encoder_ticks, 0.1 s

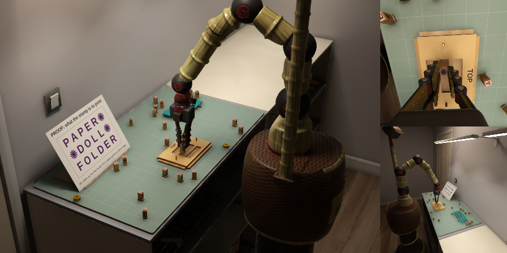R joints -9 -1 49 101 0 31 -81, 465 69 989, -1 0 -100, 100 -1 -1, 15. Torso joints 329. Base. Camera -510 1759 2228, 42 -75 -51, -87 -49 0
1947,2040,2605,3197,2050,2401,1132,15,329,0,0,2048

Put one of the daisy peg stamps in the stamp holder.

1946,2045,2605,3192,2051,2400,1133,10,329,0,0,2048
